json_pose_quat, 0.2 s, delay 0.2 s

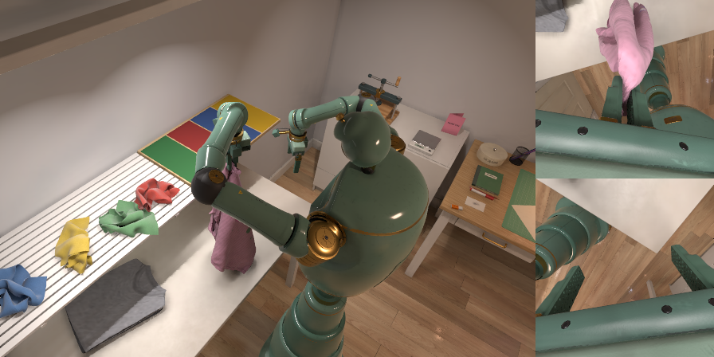R 369 -235 1253, 0 0 -100, 71 -71 0, 110. L 427 96 1421, 1 0 -100, -49 -87 0, 8. Base. Camera -167 825 2302, 37 -61 -70, -81 -58 8
{"right": {"position": [0.369, -0.235, 1.253], "rotation": [0.001, -0.923, -0.384, -0.002], "gripper": 0.110}, "left": {"position": [0.427, 0.096, 1.421], "rotation": [0.001, 0.968, -0.252, 0.003], "gripper": 0.008}, "base": [0.000, 0.000, 0.000]}

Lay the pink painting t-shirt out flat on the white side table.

{"right": {"position": [0.368, -0.235, 1.288]}, "left": {"position": [0.426, 0.096, 1.458], "rotation": [0.001, 0.967, -0.256, 0.003], "gripper": 0.007}}
